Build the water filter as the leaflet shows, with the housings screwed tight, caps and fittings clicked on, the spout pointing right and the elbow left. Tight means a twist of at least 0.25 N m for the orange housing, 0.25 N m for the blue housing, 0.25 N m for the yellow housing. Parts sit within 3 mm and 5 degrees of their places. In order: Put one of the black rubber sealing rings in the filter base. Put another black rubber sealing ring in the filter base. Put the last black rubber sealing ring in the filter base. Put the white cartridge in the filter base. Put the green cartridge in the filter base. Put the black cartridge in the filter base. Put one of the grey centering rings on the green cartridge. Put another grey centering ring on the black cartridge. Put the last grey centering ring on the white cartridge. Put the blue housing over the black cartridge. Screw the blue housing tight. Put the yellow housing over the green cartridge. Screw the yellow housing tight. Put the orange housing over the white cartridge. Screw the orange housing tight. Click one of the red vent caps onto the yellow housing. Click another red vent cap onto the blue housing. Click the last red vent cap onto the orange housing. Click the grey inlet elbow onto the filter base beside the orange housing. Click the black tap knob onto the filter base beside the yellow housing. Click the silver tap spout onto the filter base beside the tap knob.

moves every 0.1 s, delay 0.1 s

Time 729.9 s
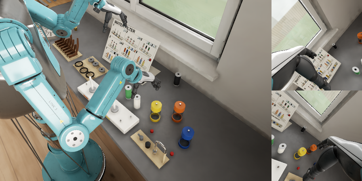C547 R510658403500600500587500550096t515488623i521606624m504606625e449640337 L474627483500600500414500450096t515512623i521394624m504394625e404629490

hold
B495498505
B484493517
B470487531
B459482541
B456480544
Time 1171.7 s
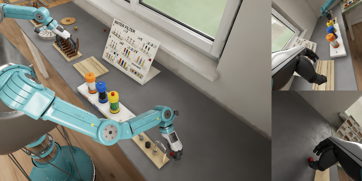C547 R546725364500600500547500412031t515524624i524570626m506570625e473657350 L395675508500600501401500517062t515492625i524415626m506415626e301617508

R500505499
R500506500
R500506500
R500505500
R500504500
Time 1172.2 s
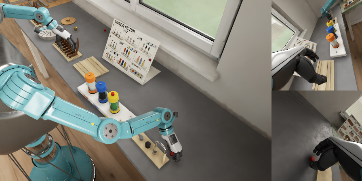C547 R546728364500600500547500412031t515524624i524570626m506570625e473657352 L395675508500600501401500517062t515492625i524415626m506415626e301617508

R500503500
hold
hold
Rt500502500i500497500m500498500
Rt500505500i500494500m500495500
R500500500i500494500m500495500
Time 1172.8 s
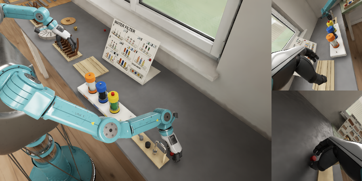C547 R546729364500600500547500412030t515524624i524569626m506570625e473657353 L395675508500600501401500517062t515492625i524415626m506415626e301617508

Rt500504500i500494500m500495500
Rt500504500i500494500m501495500
Rt500504500i500494500m501495500
Rt499504500i500493500m500495500
Rt499504500i500493500m500494500
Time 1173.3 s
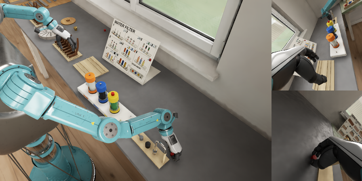C547 R546729364500600500547500412015t516531624i524559626m507562626e473657353 L395675508500600501401500517062t515492625i524415626m506415626e301617508

Rt500499500i500499499m500497500
Rt501506498i499497498m500498498
Rt502512496i499496497m499497497
Rt502516495i499494498m499495497
Rt501514496i498493498
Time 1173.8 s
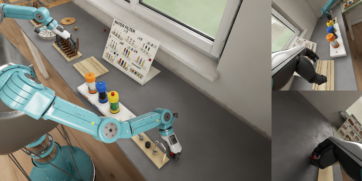C547 R546729364500600500547500412011t515532624i524556625m506559625e473657353 L395675508500600501401500517062t515492625i524415626m506415626e301617508

Rt501512497m500494498
R500496500
R501486501i499494498
R501476501e504493488
R501468500
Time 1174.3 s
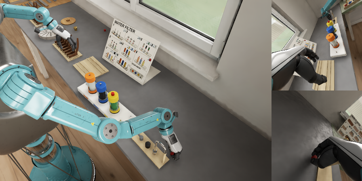C547 R546726364500600500547500412008t516534624i524555625m506559625e473657351 L395675508500600501401500517062t515492625i524415626m506415626e301617508

R502463500
R502462501
R502461501
R501461501
R501463501
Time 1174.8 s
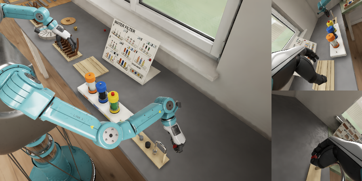C547 R547708364500600500547500412008t516534624i524555625m506559625e475652344 L395675508500600501401500517062t515492625i524415626m506415626e301616508

R501468501
R502474501
R501481501
R501487500
R500494500t500511496m500493497
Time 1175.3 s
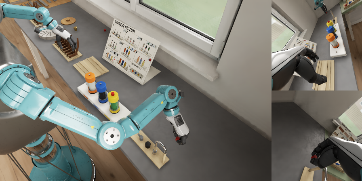C547 R548692365500600500547500412008t516534624i524555625m506559625e478648342 L395675508500600501401500517062t515492625i524415626m506415626e301616508

hold
hold
hold
R498488503
R495475508
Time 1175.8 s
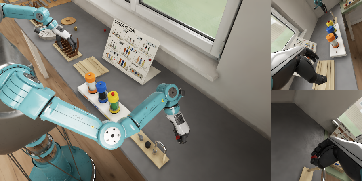C547 R548690365500600500547500412008t515534624i524555625m506559625e478648342 L395675508500600501401500517062t515492625i524415626m506415626e301616508

R491470513499497501500e506492499
R488471518499494500500e508487495
R485476521500491500500e510478487
R480484524500486501500e507479485
R475493525500483501500e502488488
